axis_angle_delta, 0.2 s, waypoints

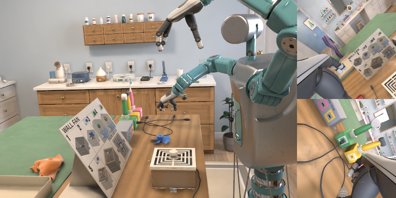R 485 -377 80, 0 -34 -94, 100 -1 0, 19, tips 17 23 106, 17 71 108, 7 43 74. L 375 377 516, 0 0 -100, -100 0 0, 96, tips 15 12 123, 21 -106 124, 4 -106 125. Base. Camera 348 1265 580, 14 -96 -25, -99 -14 -5

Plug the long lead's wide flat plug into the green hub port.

right position: -1.7 -1.0 0.0; rotation: -0.03 0.02 -1.00 15.0; gripper: 1.9; thumb: 0.0 0.0 0.0; index: 0.0 0.0 0.0; middle: 0.0 0.0 0.0
left position: 0.0 0.0 0.0
base: 0.0 0.0 0.0
